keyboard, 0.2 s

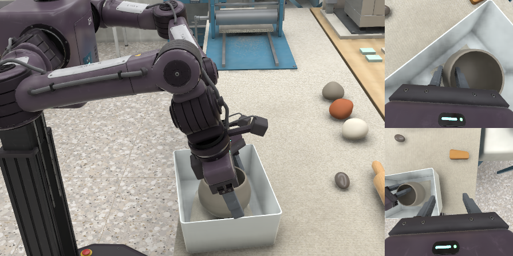R 54 505 661, 30 94 15, 6 14 -99, 68. L 83 652 912, 33 89 -32, -64 -4 -77, 30. Camera 721, -2 48 88, 100 5 0

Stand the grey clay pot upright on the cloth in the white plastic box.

L> a1 f4 w1 x30
